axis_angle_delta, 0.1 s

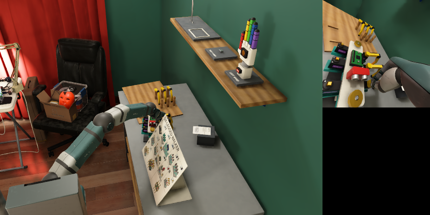R 529 -598 116, 1 -1 -100, 60 -80 1, 0, tips 13 42 124, 17 53 126, 6 44 67. Base. Camera -826 -222 1258, 78 -22 -58, -27 -96 0

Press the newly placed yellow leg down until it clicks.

position: -0.1 -0.1 -0.5; rotation: 0.68 0.57 0.45 0.6; thumb: 0.2 1.0 -0.5; index: 0.2 -1.2 -0.5; middle: 0.0 0.0 0.2
base: 0.0 0.0 0.0
